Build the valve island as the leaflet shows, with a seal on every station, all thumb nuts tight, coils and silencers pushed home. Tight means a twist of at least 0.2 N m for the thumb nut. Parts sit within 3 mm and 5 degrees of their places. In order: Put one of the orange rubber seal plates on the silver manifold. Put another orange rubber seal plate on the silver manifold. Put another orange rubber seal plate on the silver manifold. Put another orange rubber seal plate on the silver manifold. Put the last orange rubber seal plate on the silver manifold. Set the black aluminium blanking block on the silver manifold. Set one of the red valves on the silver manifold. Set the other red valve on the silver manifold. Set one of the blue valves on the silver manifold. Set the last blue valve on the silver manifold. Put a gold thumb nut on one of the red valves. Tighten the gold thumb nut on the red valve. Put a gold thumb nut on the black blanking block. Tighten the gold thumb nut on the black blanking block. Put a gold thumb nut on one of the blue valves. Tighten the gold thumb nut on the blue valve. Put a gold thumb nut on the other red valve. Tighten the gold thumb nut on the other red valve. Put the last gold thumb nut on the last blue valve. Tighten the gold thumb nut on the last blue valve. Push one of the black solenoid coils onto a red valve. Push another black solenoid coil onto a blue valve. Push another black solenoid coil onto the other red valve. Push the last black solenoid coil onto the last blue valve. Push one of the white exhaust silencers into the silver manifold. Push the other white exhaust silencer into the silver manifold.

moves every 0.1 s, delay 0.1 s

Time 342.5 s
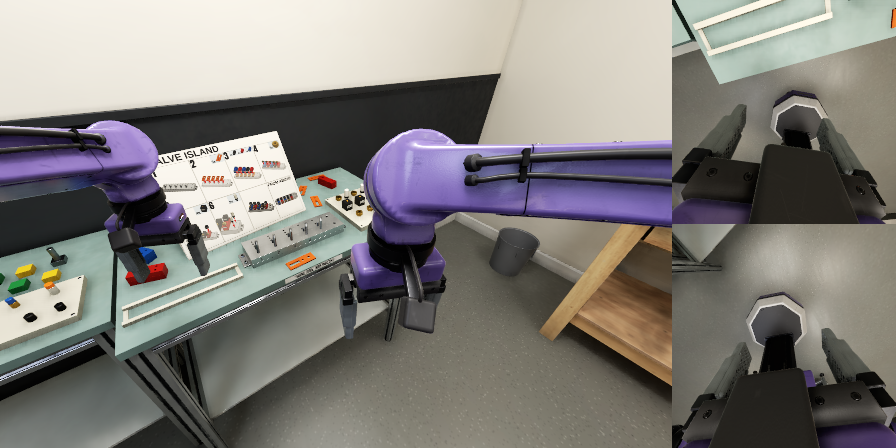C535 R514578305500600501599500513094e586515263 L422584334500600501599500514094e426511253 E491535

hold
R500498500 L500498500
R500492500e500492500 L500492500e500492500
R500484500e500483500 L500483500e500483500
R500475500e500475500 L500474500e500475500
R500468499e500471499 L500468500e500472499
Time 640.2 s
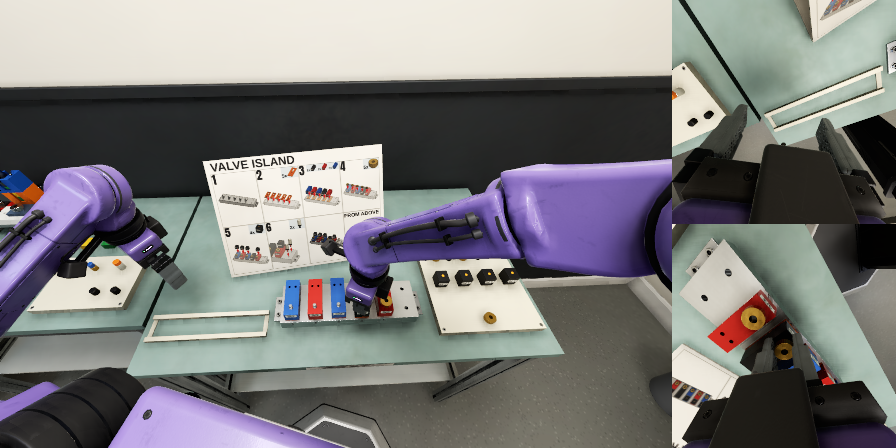C549 R511634310500600499455499411023e547517267 L406616322500600501583501444091e368592254 E514549

R499496500500500500515
R499496500500500500508
R500498499500499500500
R501501499500488500500
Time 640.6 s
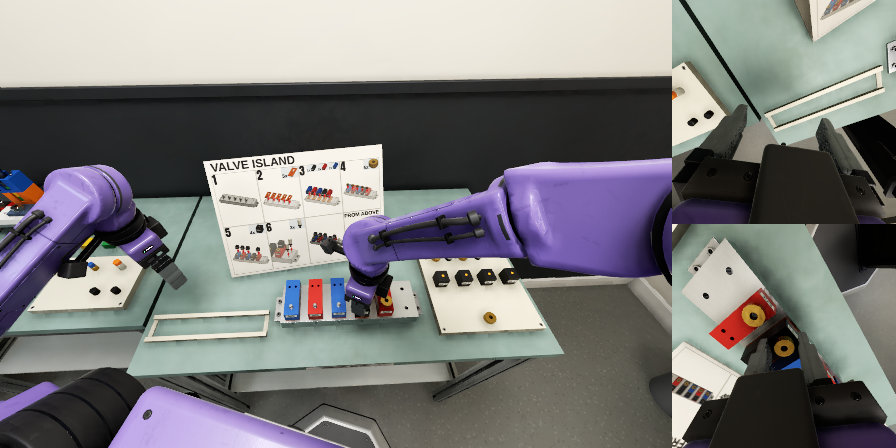C549 R511633310500600499455499410031e547517267 L406616322500600501583501444091e368592254 E514549

R501501499500474500500e514504507
R501501499500457500500
R501500499500444500500e529511515
R500500500500435500500
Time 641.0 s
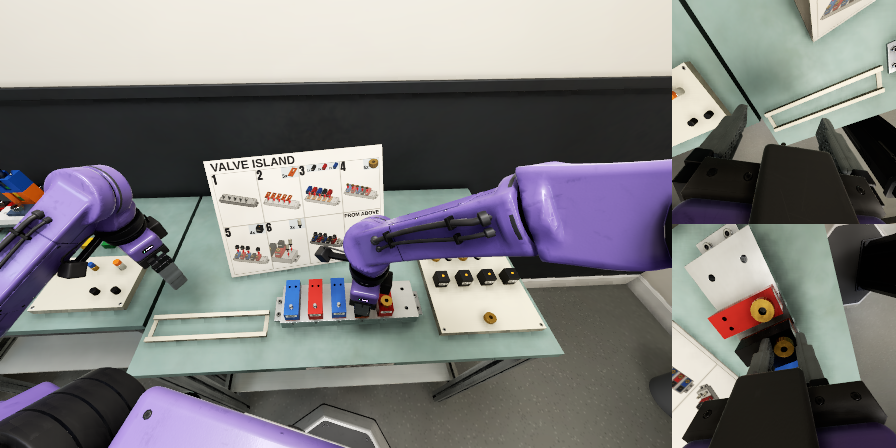C549 R512633310501600499493499400031e553519269 L406616322500600501583501444091e368593254 E514549

R500500500500432500500e534517517
R500500501500431500500
R500500500500430500500e533521516
R501500500500430500500
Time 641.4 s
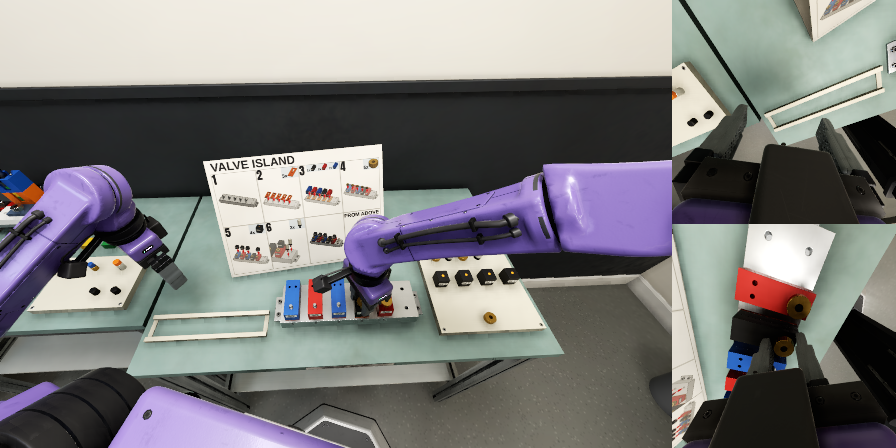C549 R512633311501600500565499424031e564524274 L406616322500600501583501444091e368593254 E514549

R501501500500430500500e531525515
R501501500500430500500
R500500500500430500500e527528513
R500500500500430500500
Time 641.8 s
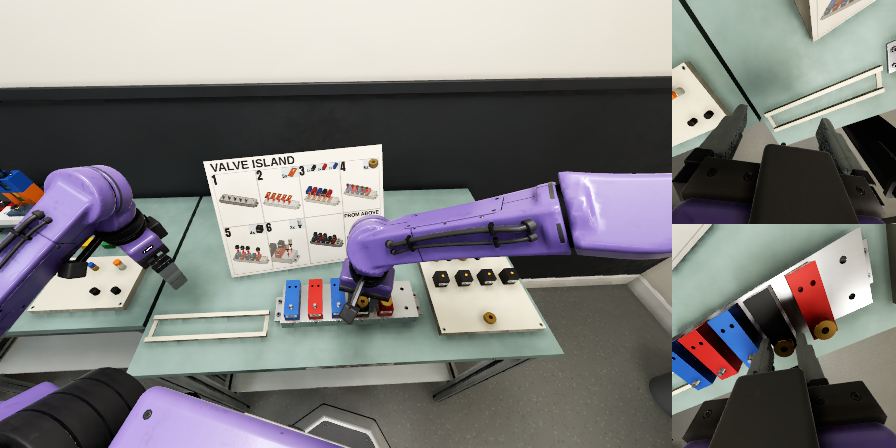C549 R512633312501600500598499482031e571530278 L406616322500600501583501444091e368593254 E514549

R500499500500430500500e523529510
R500500500500430500500
R500500500500430500500e520529508
R500500500500430500500
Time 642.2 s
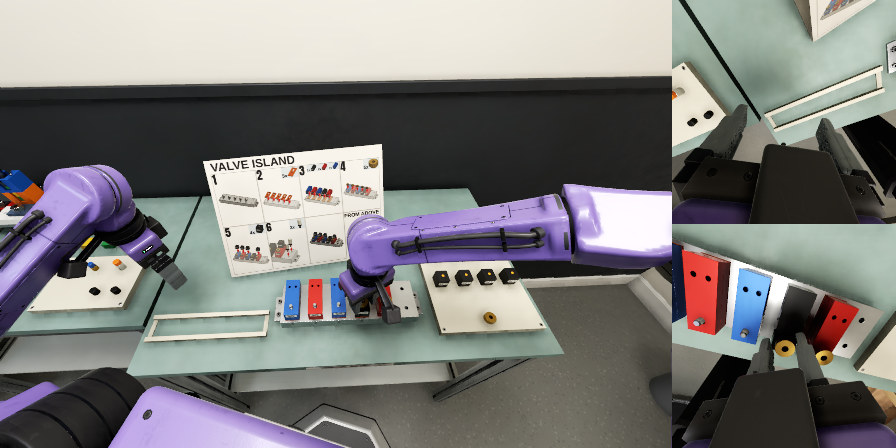C549 R511633312500600501576500565031e580541282 L406616322500600501583501444091e368592254 E514549

R500500500500430500500e516529507
R500500500500430500500
R500500500500430500500e514529505
R500500501501430500500
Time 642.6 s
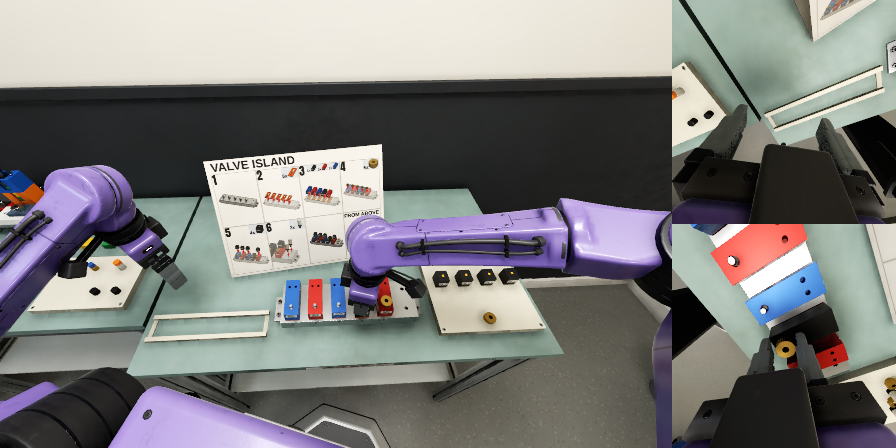C549 R510633312500600500518500598031e584548283 L406617322500600501583501444091e368593254 E514549

R500500500500430500500e511529503
R500500501500430500500
R500500500500430500500
R500500500500430500500e508526502
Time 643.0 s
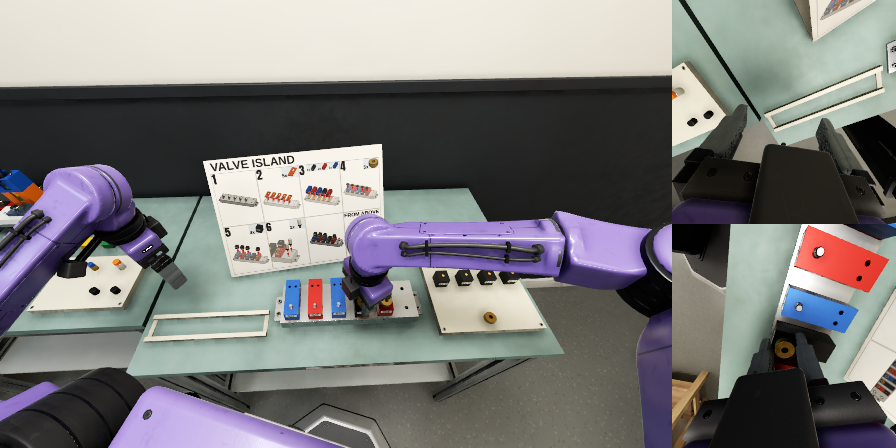C549 R509632311499600500436500576031e588558285 L406616322500600501583501444091e368592254 E514549

R501500500500429500500
R501500500500429500500e506528501
R501500500500430500500
R500500500500430501500e504527500
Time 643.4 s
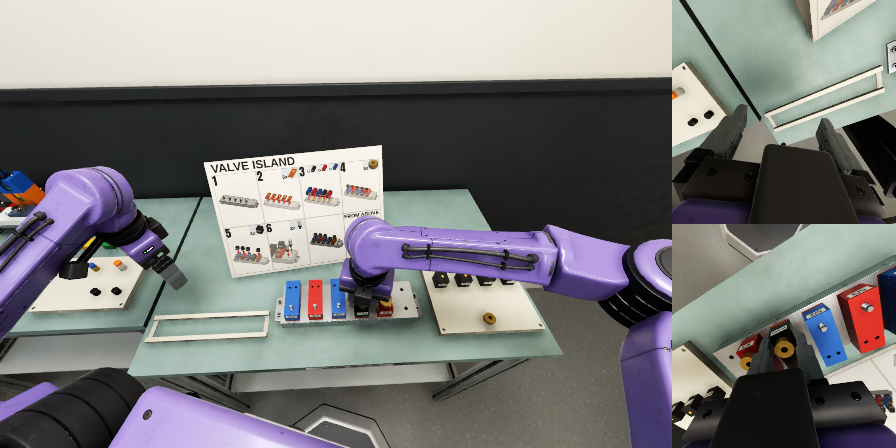C549 R510633310500600499400500508031e590568285 L406617322500600501583501444091e368593254 E514549

R500500500500430501500
R500501499500430500500e502526499
R500501499500430500500
R500500499500430500500e500526499
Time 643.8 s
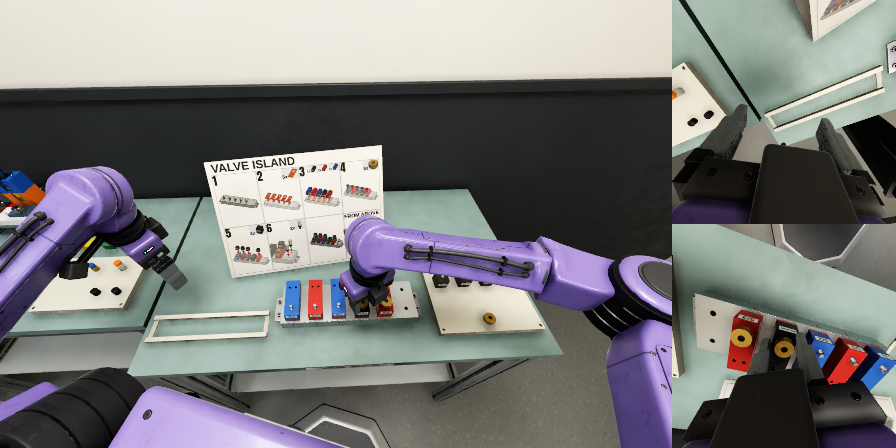C549 R511633310500600499424499435031e591576285 L406617322500600501583501444091e368593254 E514549

R500500500500431500500
R500500500500439500500
R500499501500451500500e499517498
R500500500500468500500
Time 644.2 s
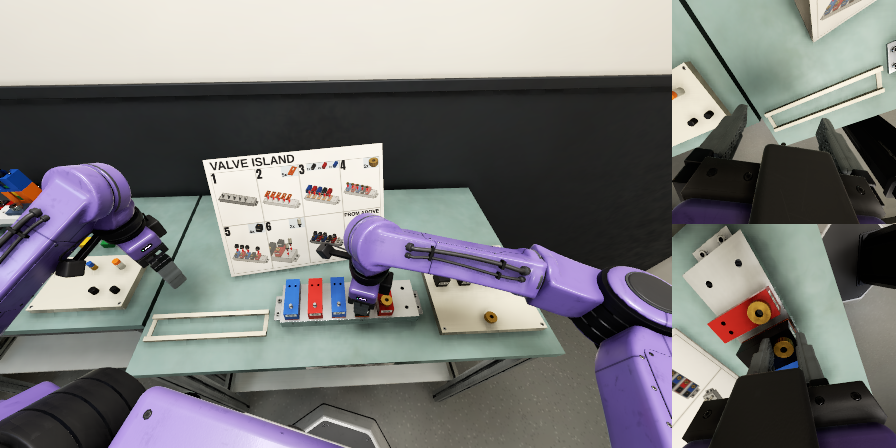C549 R512632310501600499483499401031e590581284 L406616322500600501583501444091e368592254 E514549

R500500500
hold
hold
hold
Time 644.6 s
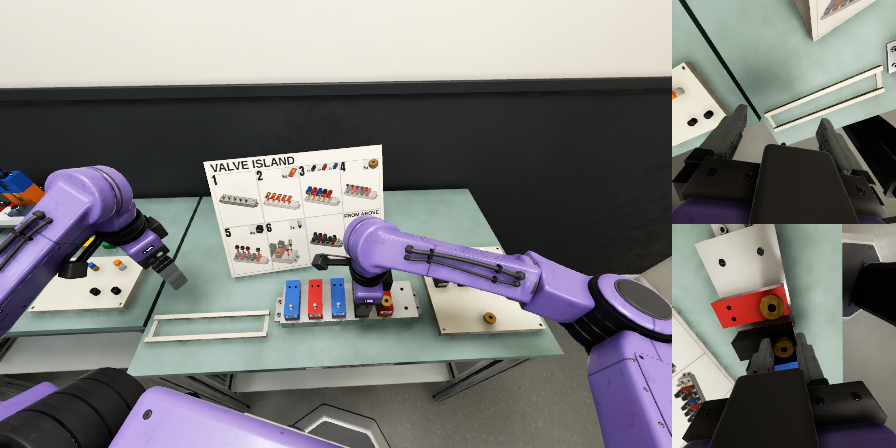C549 R512633310501600499498499400031e590584284 L406617322500600501583501444091e368593254 E514549

R500500500500500500469
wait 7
R500501499
R500502499
hold
hold
R500502499500512500500
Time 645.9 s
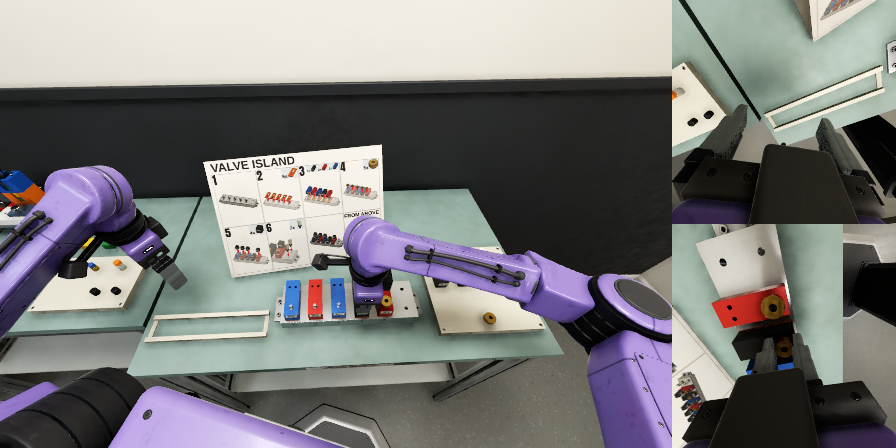C549 R512633311501600499498499400024e590584284 L406617322500600501583501444091e368593254 E514549

R500502499500526500500
R500502499500544500500e502487501
R500502499500558500500
R500502499500566500500e502481501
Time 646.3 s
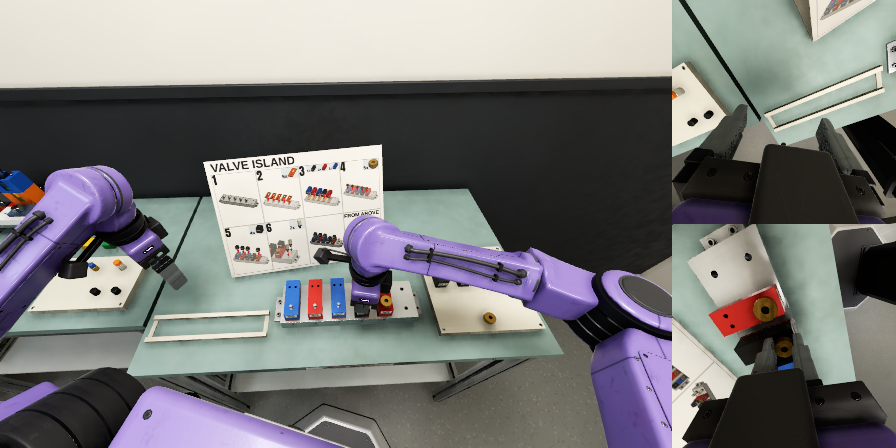C549 R512633310501600499476499403024e590581285 L406617322500600501583501444091e368593254 E514549

R500502499500570500500
R500502499500571500500e500478501
R500502499500572500500
R500502499500572500500e499478500
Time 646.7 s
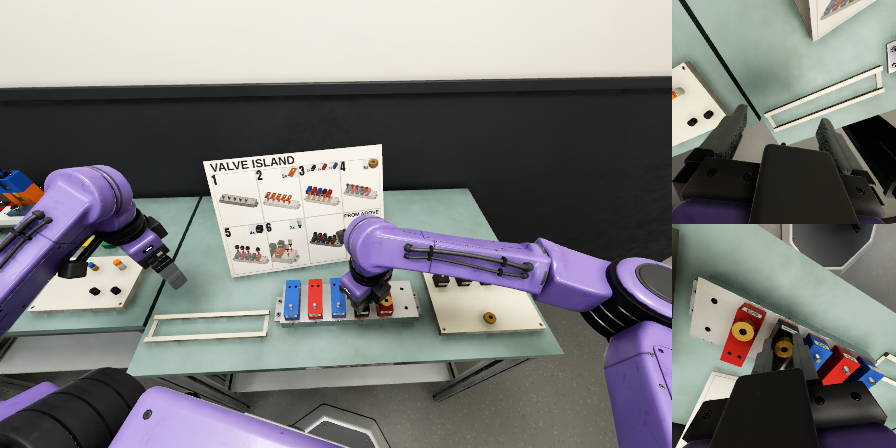C549 R511633310500600499411499454024e590572285 L406616322500600501583501444091e368593254 E514549

R500502499500572500500
R500502499500571500500e497477500
R500502499500571500500
R500502499500571500500e495476499
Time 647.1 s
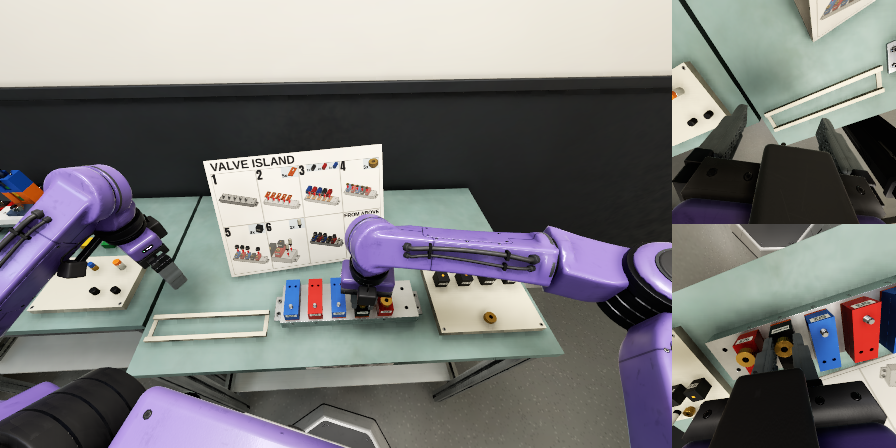C549 R510633311499600500405499531024e589564285 L406617322500600501583501444091e368592254 E514549

R500502499500572500500
R500502499500572500500e493476498
R500502499500572500500
R499502499500572500500e491476497
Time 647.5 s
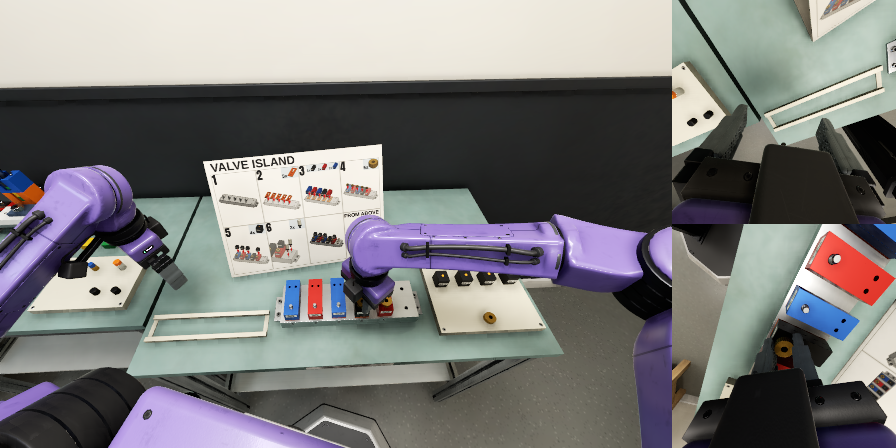C549 R510633311499600501455499589024e587556284 L406616322500600501583501444091e368592254 E514549

R499502499500572500500
R500502499500572500500e489475496
R500502499500571500500
R500502499500571500500e486473495
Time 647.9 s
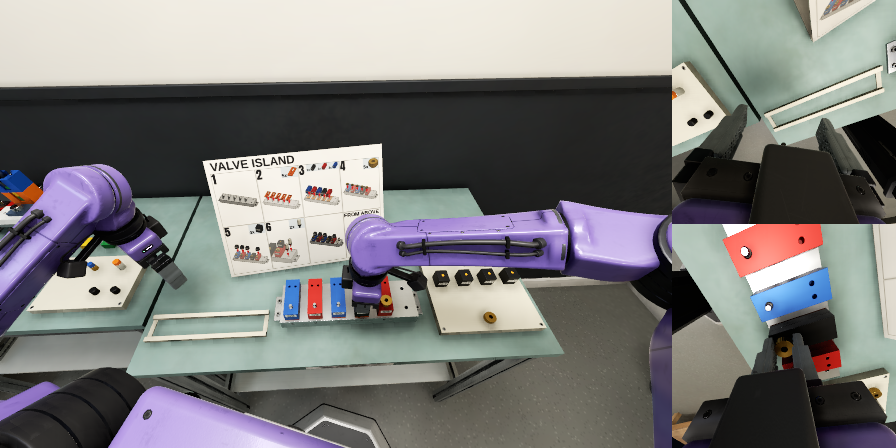C549 R510633312500600501532499595024e583547283 L406616322500600501583501444091e368592254 E514549

R500502499500571500500
R500501499500572500500e482473493
R500501499500572500500
R500501499500572500500e479473491
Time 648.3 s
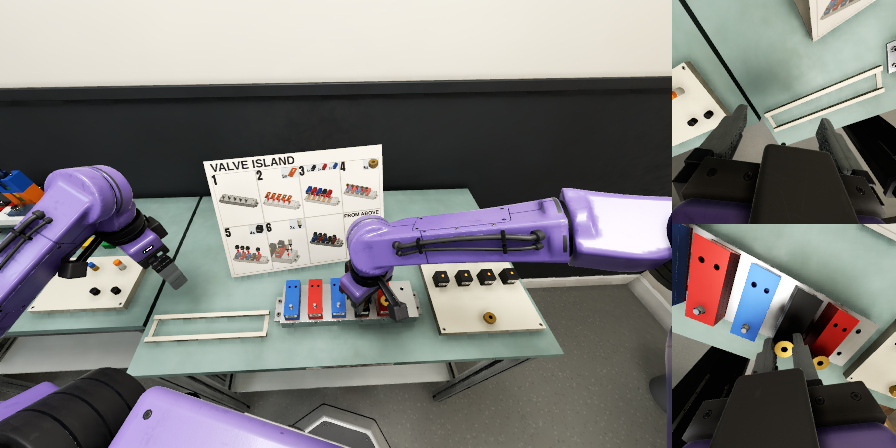C549 R511633313500600501585499553024e579540282 L406616322500600501583501444091e368593254 E514549

R500501499500572500500
R500501499500571500500e474474489
R500501499500571500500
R500501499500571500500e471476487
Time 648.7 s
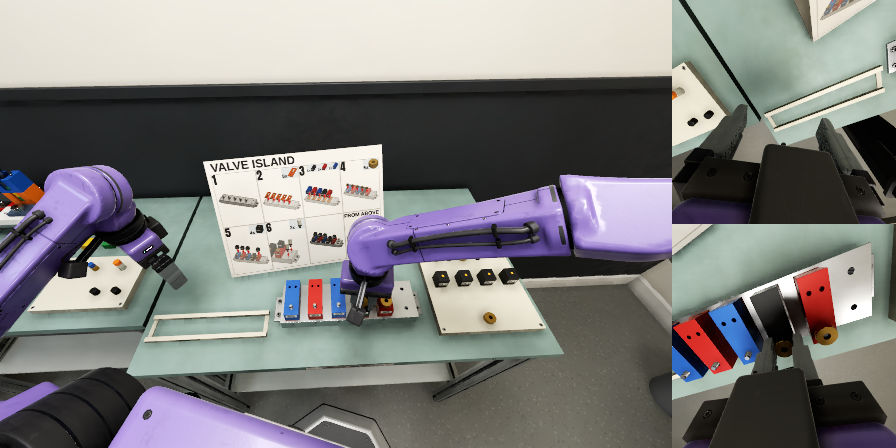C549 R512633312501600500594499467024e570529277 L406616322500600501583501444091e368593254 E514549

R500501499500571500500
R501501499500567500500e470480486
R501501499500561499500
R501501499500552499500
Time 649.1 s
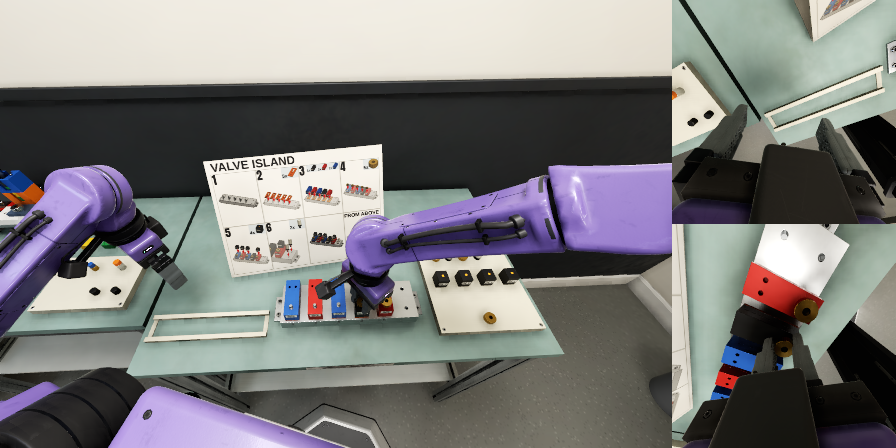C549 R512633311500600500553500415024e563524274 L406616322500600501583501444091e368592254 E514549

R501501499500544499500e478490491
R501501499500537500500
R501501499500532500500
R501501499500527500500
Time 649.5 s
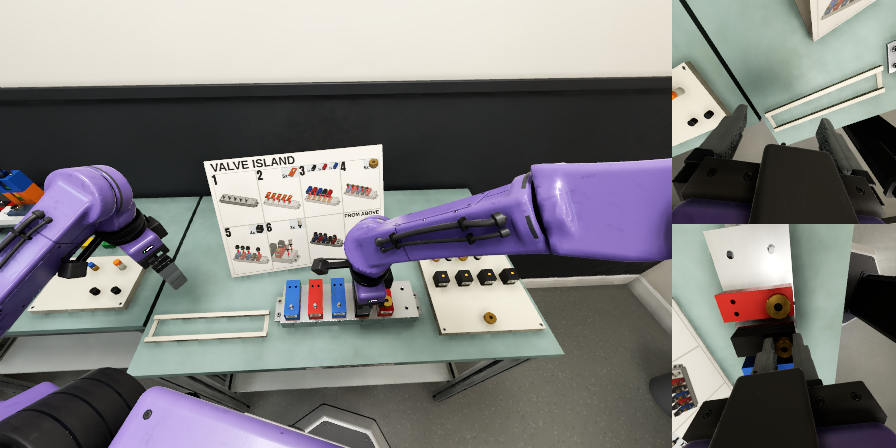C549 R512633311501600499504499400024e556520271 L406617322500600501583501444091e368593254 E514549

R501501498500523500500
R501501498500519499500
R501501499500517499500
R500501499500515499500
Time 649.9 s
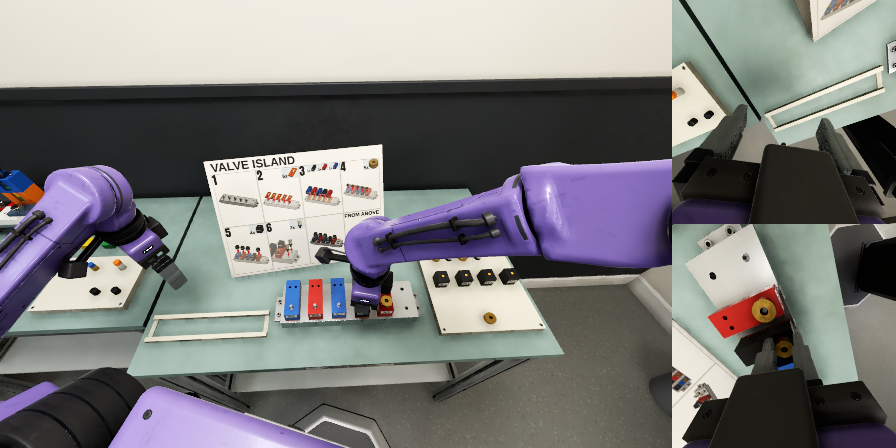C549 R512633310500600500475500403024e551518268 L406617322500600501583501444091e368593254 E514549

R500501499500514500500
R500501499500513500500e496500498
R500501499499512500500
hold
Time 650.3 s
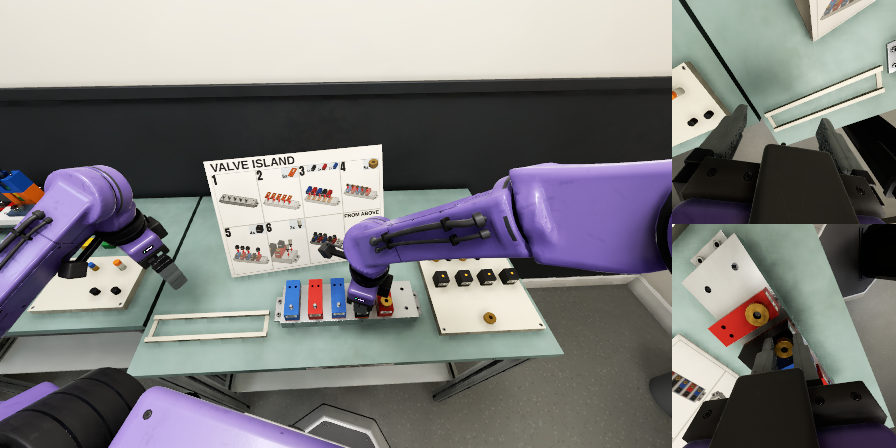C549 R512633310501600500461500408024e549518267 L406616322500600501583501444091e368593254 E514549

R500501499500505500500
hold
hold
hold
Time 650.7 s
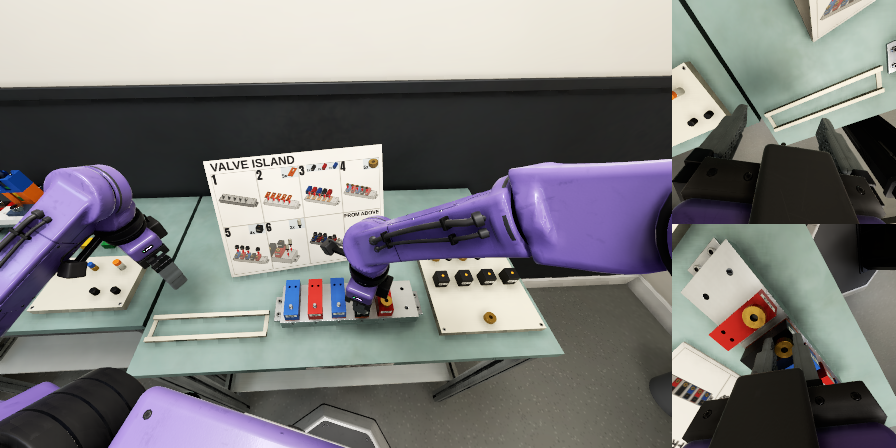C549 R512633310501600499456500410024e549518267 L406616322500600501583501444091e368592254 E514549

R500501499500500500514
R500501499500500500507
hold
hold
